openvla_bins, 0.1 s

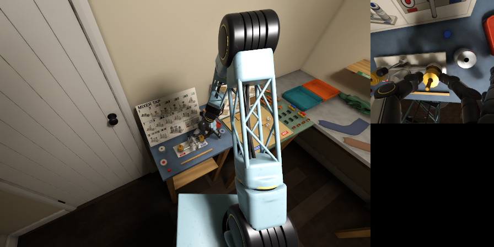R 113 93 1017, -17 67 72, 93 -12 33, 32, tips 0 -31 176, 30 122 159, 0 25 178, -30 122 159. Base. Camera 907, 0 -64 -77

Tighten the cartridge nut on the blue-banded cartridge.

128 128 128 128 142 142 27 128 129 127 128 126 130 128 127 127 128 126 129 128 128 128
